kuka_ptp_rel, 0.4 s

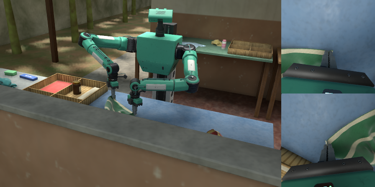R joints 105 37 -117 109 96 -69 110, 542 -159 70, 0 0 -100, 66 75 0, 3. L joints 74 21 -83 87 75 -90 37, 614 48 14, 1 0 -100, 47 88 0, 2. Torso joints 550. Base. Camera 2099 734 903, -84 -36 -41, -41 91 2

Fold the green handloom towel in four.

R: PTP_REL {A1 0.25, A2 0.33, A3 0.22, A4 0.19, A5 0.23, A6 -0.32, A7 -1.67}
R: GRIP(3.2)
L: PTP_REL {A1 0.73, A2 0.34, A3 0.65, A4 0.82, A5 0.64, A6 -1.09, A7 0.87}
L: GRIP(3.2)
